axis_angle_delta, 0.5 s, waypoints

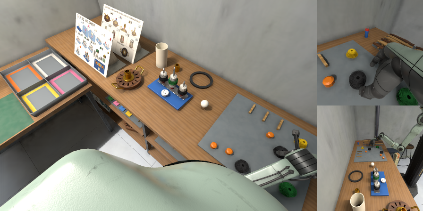R 630 -272 78, 38 19 -91, 44 -90 0, 46, tips 20 12 149, 20 101 150, 8 52 89, -13 48 80. Base. Camera 83 48 767, 42 38 -82, 67 -74 0

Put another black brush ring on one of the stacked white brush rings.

position: 2.5 1.4 -4.2; rotation: -0.78 0.11 -0.62 0.1; gripper: 4.1; thumb: -0.1 0.2 0.0; index: 0.0 0.0 -0.1; middle: 0.0 0.0 0.1; ring: 0.0 0.0 0.1
